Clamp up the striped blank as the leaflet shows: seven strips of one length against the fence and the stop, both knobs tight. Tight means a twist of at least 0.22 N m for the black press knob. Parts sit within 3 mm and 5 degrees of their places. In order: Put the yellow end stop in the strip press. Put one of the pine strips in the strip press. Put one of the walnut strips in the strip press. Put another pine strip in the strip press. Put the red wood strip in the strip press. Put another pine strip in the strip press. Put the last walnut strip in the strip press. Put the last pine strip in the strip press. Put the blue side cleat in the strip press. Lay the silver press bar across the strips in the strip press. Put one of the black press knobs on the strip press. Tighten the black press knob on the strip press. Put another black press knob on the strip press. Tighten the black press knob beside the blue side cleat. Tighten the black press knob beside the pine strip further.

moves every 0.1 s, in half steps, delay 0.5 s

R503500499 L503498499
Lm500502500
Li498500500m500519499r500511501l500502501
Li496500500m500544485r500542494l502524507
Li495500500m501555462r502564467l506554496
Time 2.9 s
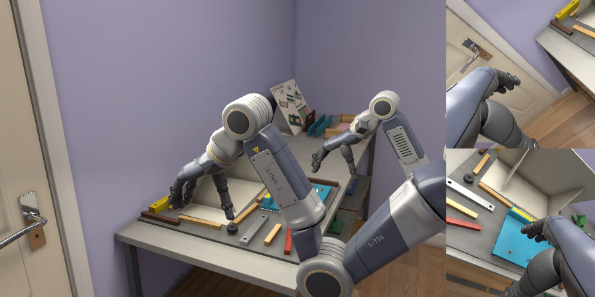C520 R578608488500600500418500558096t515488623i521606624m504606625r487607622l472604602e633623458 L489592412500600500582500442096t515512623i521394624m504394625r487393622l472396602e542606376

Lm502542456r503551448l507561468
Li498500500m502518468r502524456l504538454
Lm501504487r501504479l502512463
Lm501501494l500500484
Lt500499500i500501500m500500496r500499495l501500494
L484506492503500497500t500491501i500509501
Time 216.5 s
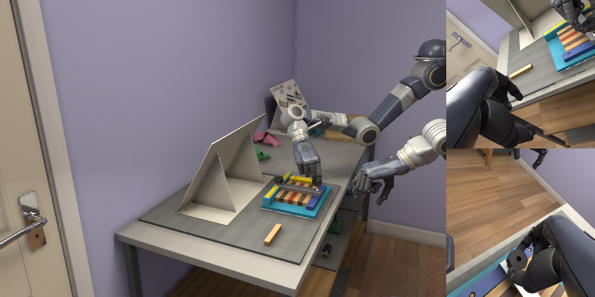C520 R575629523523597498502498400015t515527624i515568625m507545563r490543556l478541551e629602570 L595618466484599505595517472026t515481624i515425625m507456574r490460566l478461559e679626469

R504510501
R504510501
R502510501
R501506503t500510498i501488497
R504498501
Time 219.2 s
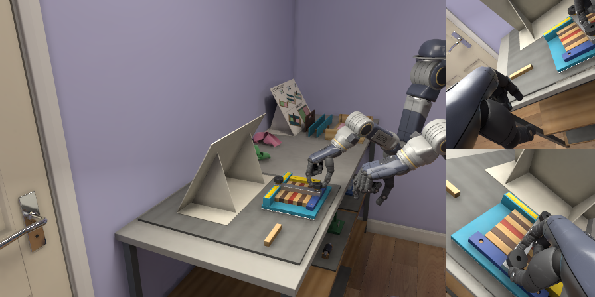C520 R576633523490598483405496531014t515528624i516568625m507545563r490543556l478541551e663623563 L595618466484599505595517472026t515481624i515425625m507456574r490460566l478461559e679626469

hold
R501500503501452498500t501509498i501489498
R499500504504406495500t499500500i500500501
R499500504504392495500t500499500i501502500
R499502502506390496500t499498500i501503500
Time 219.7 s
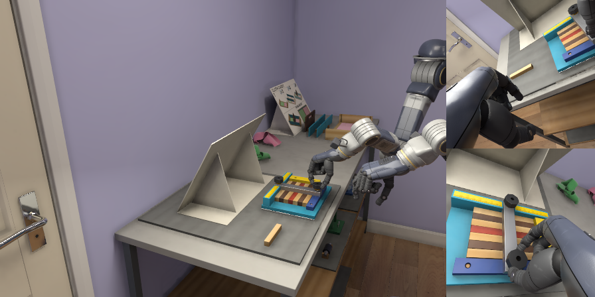C520 R576633523482598493439495579014t515528624i516568625m507545563r490543556l478541551e654618553 L595618466484599505595517472026t515481624i515425625m507456574r490460566l478461559e679626469

R498500499506388500500t499497499i500503499
R498498499506388502500t499497500
R498496499505388504500
R498496499503388503500t500497500i500499500m500499504r500498504l500500502
R500496500503390505500i499500500m500498507r500499503l500499503
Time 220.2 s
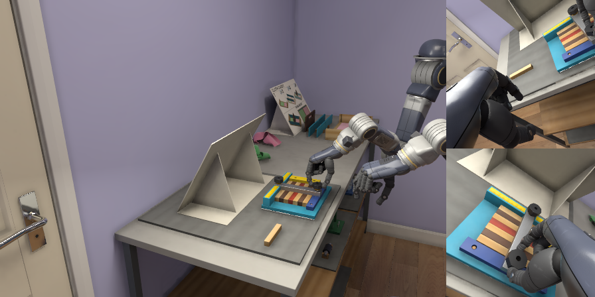C520 R576633523492599488407497536017t516526625i516570626m507545563r490543556l478541551e660622562 L595618466484599505594517472026t515481624i515425625m507456574r490460566l478461559e679626469

R501496498502390507500t500498500m500498507r500498507l501498506
R501496498502390507500m500500506r500500504
R500496500502390507500m500500505r500500504l500500503
R501496503499390508500r500500502l500500502
R504496501498398508500r500500502l500500502
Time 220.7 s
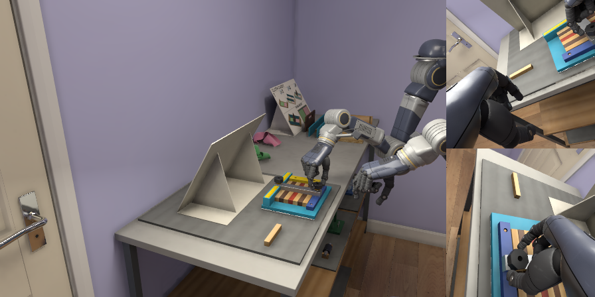C520 R576634523505600493423499437022t515522624i516573625m507545564r490543557l478541551e655620569 L595618466484599505594517472026t515481624i515425625m507456574r490460566l478461559e679626469

R504496501499438504500
R502498501r500499501
R502500501498498499500r500499501
R502498501
hold
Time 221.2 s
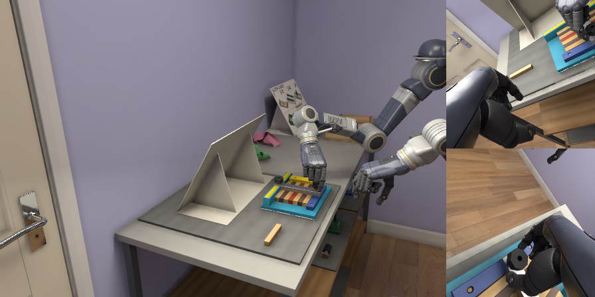C520 R576633524502600500517500401023t515520624i515573625m507543574r490541564l478540557e635607572 L595618466484599505595517472026t515481624i515425625m507456574r490460566l478461559e679626469

Rt500504500i500497500r500500501
Rt500505500i500496500
R502500501501504503500t500505500
Rt500504500i500496500
R504500501500512500500t500504500
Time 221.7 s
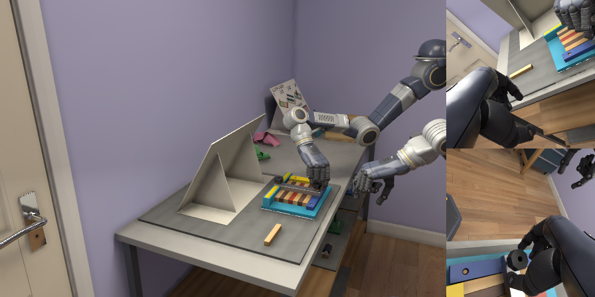C520 R576633524500600499543499410023t515520624i515573625m507543574r490540565l479540559e630602571 L595618466484599505594517472026t515481624i515425625m507456574r490460566l478461559e679626469

R502500501500548500500t500503499
R502500501500584500500t502513496i502488497m500500498r500500498l500500499
R504500501500600500500t503522493i503479493m500500497r500500497l500500497
R502500501500604500500t504524492i504477492m500500497l501500497
R502498501500604500500t504524492i503476492m500500497r500500497
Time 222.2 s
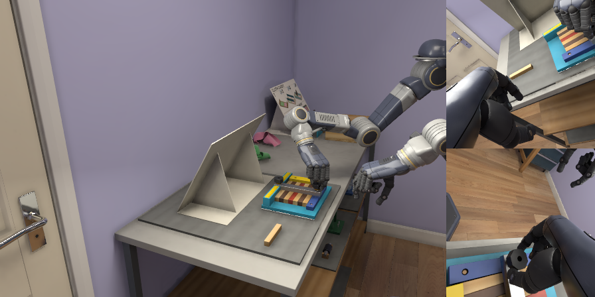C520 R576633523499600500540500408016t515525624i515570625m507543574r490540566l479540559e630603571 L595618466484599505595517472026t515481624i515425625m507456574r490460566l478461559e679626469

R504498499500604500500m500500497r500500497l501501498
R503498499500604500500m500500497l500500498
R502498501502602501500m500500497r500500497l500500498
R503498499501602503500m500500497l500500498
R503498499501604503500
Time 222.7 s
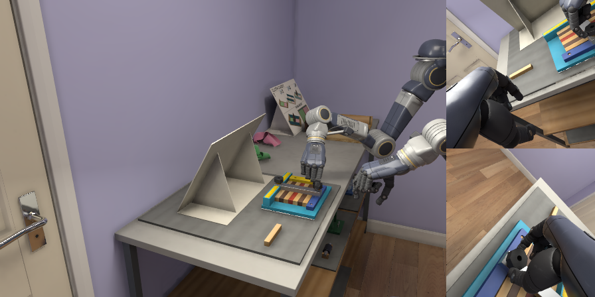C520 R576634524500600500459500409013t514528624i516568625m507543571r490540563l479540556e646616572 L595618466484599505595517472026t515481624i515425625m507456574r490460566l478461559e679626469

R500498500502604501500m500500497r500501497l500501498
R500500500500604500500
R500500500500606500500
R499498502503598499500m500501499r500501499l500501499
R499498502503560499500
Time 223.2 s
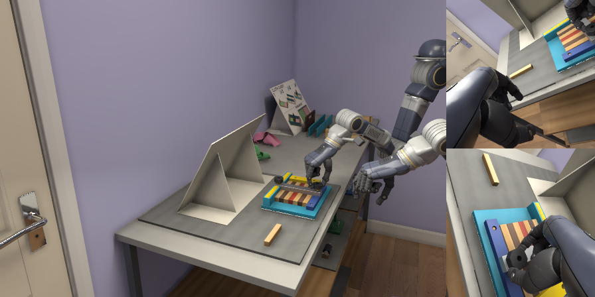C520 R576633524500600500401500484013t515528624i515568625m507543566r490540559l479540553e658621566 L595618466484599505595517472026t515481624i515425625m507456574r490460566l478461559e679626469

hold
R501498503500504500500m500501499r499501499
hold
hold
R500500500501452498500t503519495i503483495
